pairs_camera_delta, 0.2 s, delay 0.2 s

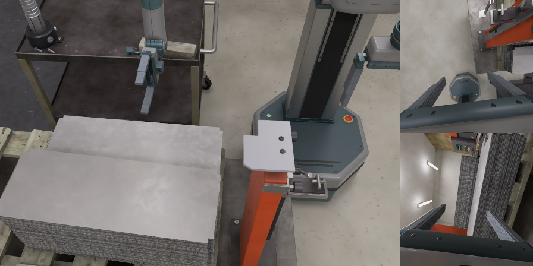R -185 -117 1231, -10 79 -60, 0 60 80, 128. L 399 -72 867, 0 60 80, -100 -5 4, 128. Camera 1195, 0 -60 -80

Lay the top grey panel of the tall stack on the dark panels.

R: position x=+0 y=-14 z=-10 rotation rx=-0.1 ry=-0.2 rz=-0.4 | L: position x=+0 y=+0 z=+0 rotation rx=-0.1 ry=-0.1 rz=+0.0
